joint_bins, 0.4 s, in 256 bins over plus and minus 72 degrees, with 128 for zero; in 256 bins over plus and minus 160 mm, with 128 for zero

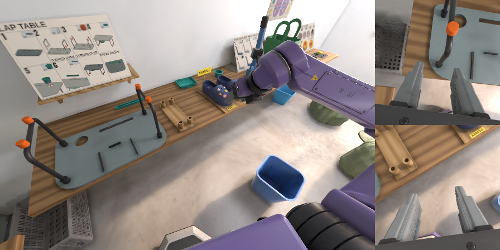R joints 152 77 58 126 58 101 20, 473 -308 323, 57 -5 -82, -8 -100 0, 50. L joints 131 99 86 128 43 120 -1, 419 434 323, 55 14 -82, 25 -97 0, 40. Torso joints 705. Base. Head -16 47. Camera 127 -22 621, 66 -19 -73, -28 -96 0

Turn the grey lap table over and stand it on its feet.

128 128 128 128 128 128 128 135 128 128 128 128 128 128 128 109 128 128 128 148 128 128
